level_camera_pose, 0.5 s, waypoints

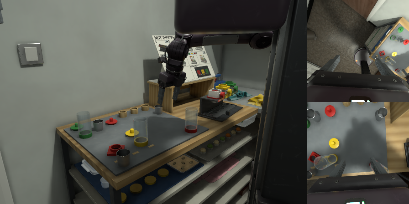R 58 248 842, -16 97 19, 75 0 66, 77. L -365 -47 436, 0 100 0, 34 0 94, 110. Base. Camera 411, 0 30 96, 100 1 0
R515562460484597519575500566077 L409488359500600500534500594110 B500500500

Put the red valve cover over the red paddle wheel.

R482566434476597506525500597077
